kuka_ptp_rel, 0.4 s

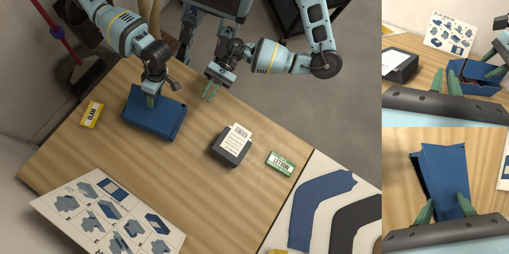R joints 94 15 -91 91 62 -82 -12, 517 -19 929, 29 1 -96, 96 -1 29, 57. L joints 60 49 -95 131 -38 -77 101, 436 155 935, 97 -15 -22, -13 -99 8, 14. Torso joints 480. Base. Camera 803 209 1766, -27 -7 -96, -39 92 4

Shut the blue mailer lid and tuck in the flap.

R: PTP_REL {A1 -0.16, A2 0.10, A3 -0.42, A4 0.83, A5 -1.21, A6 0.08, A7 1.00}
R: GRIP(55.9)
